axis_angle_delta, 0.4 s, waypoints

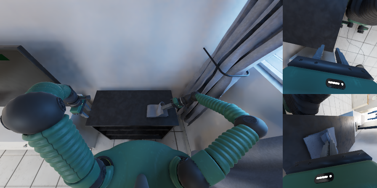R 472 -186 859, -5 77 -63, -3 63 77, 5. L 393 391 943, 0 0 -100, -100 -2 0, 44. Base. Head 0 54. Camera 106 -1 1585, 58 0 -81, 0 -100 0

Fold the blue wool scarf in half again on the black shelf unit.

right position: 0.1 -1.5 -3.9; rotation: 0.99 0.11 0.00 0.5; gripper: 0.0
left position: 0.0 0.0 0.0; rotation: -0.98 0.22 0.00 0.1
base: 0.0 0.0 0.0
head: 0.1 0.0
